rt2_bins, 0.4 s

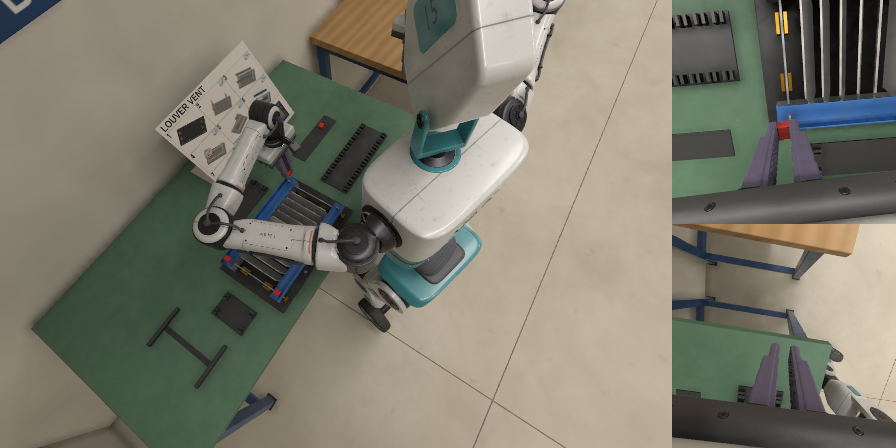R 438 -370 155, 0 -1 -100, -96 -27 1, 13. L 447 177 105, 0 0 -100, -32 95 0, 15. Base. Camera -96 371 929, 33 -21 -92, -67 -74 -7

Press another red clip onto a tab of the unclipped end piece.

0 128 128 128 128 128 128 229 125 133 114 128 129 118 255 128 128 128
